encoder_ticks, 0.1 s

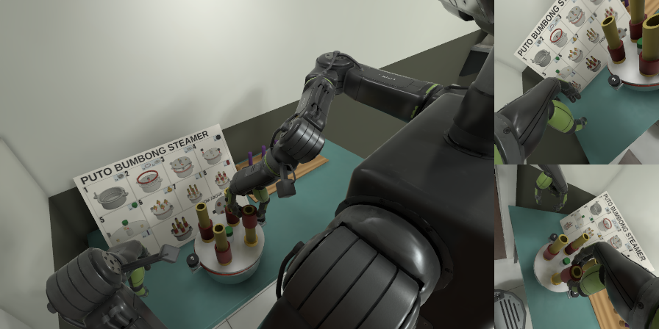R joints 95 5 -93 123 55 -81 86, 315 116 1024, 0 -1 -100, 80 60 0, 30, tips 15 24 125, 23 69 125, 6 70 125, -10 43 56, -22 42 51. L joints 8 24 33 126 49 -111 -22, 369 369 972, 0 0 -100, -93 36 0, 41, tips 15 -19 124, 23 -75 125, 6 -75 125, -10 -40 66, -22 -39 60. Torso joints 462. Base. Camera 11 356 1470, 61 -49 -62, -66 -75 -6
3126,2105,985,3448,2677,1130,3022,30,15,24,125,23,69,125,6,70,125,-10,43,56,-22,42,51,2141,2326,2424,3486,2607,784,1799,41,15,-19,124,23,-75,125,6,-75,125,-10,-40,66,-22,-39,60,462,0,0,2048

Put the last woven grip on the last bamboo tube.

3120,2106,977,3449,2666,1133,3023,15,15,34,123,23,65,124,6,64,123,-10,43,56,-21,42,51,2141,2326,2424,3486,2607,784,1799,41,15,-19,124,23,-74,125,6,-75,125,-10,-40,66,-21,-39,60,462,0,0,2048
